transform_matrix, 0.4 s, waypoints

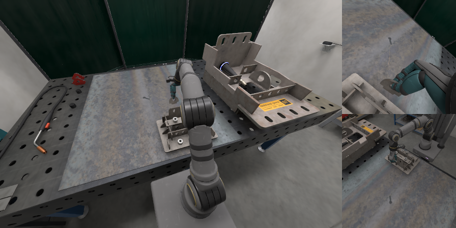R 556 -49 179, -31 14 -94, 95 -1 -31, 2, tips 12 31 104, 17 44 106, 4 46 105. Base. Camera 16 135 627, 65 -21 -73, -30 -95 0
matrix: 0.049 0.950 -0.307 0.556 0.991 -0.007 0.137 -0.049 0.128 -0.311 -0.942 0.179; gripper: 0.002; thumb: 0.012 0.031 0.104; index: 0.017 0.044 0.106; middle: 0.004 0.046 0.105
base: 0.000 0.000 0.000

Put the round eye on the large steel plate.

matrix: 0.070 0.881 -0.468 0.582 0.990 -0.003 0.142 -0.040 0.124 -0.473 -0.872 0.063; gripper: 0.000; thumb: 0.014 0.043 0.099; index: 0.017 0.035 0.102; middle: 0.003 0.042 0.104
